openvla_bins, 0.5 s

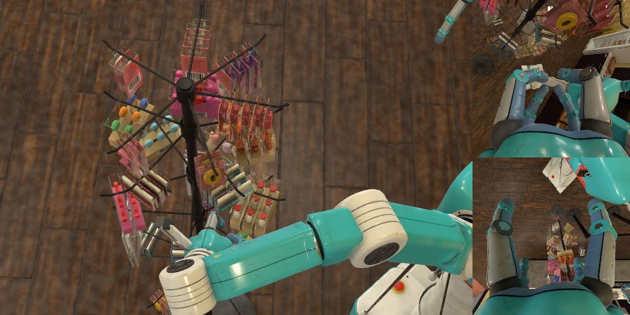R 413 -254 1407, 0 47 88, -75 58 -31, 126, tips 0 -73 123, 72 0 123, 0 72 123, -72 0 123. L -25 135 1318, 20 -24 95, -7 -97 -23, 24, tips 0 22 121, 15 0 119, 0 -15 119, -15 0 119. Camera 2773, 0 -47 -88

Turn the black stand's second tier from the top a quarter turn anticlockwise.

128 128 128 128 128 128 255 128 128 128 128 128 128 128 128 128 128 128 128 75 134 157 164 132 70 85 128 138 132 145 128 135 128 110 135 111 128 135
